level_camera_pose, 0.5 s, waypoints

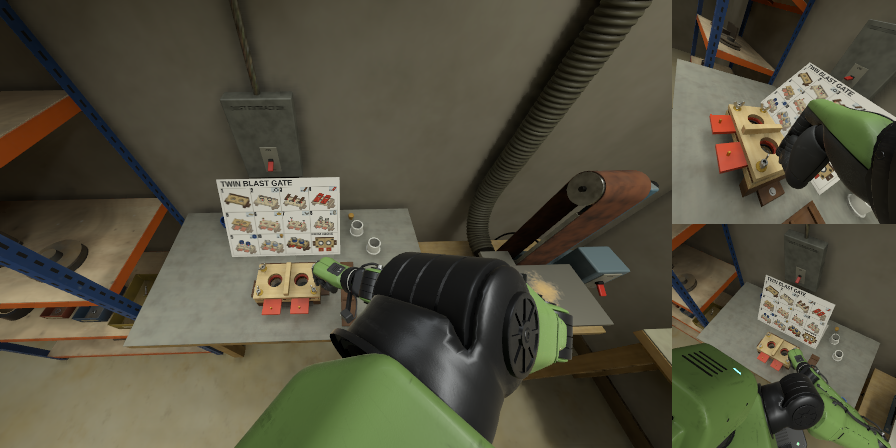R -51 633 280, -28 95 11, -71 -28 65, 0, tips 21 44 80, 17 48 125, 6 43 75, -10 40 66. Base. Head -49 52. Camera 778, 0 78 62, 100 0 0
R487658320472595511429472565000t500500500i500500500m500500500r500500500 B500500500 E500500

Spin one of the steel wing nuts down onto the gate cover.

R481663319474596513434473570000t501500500
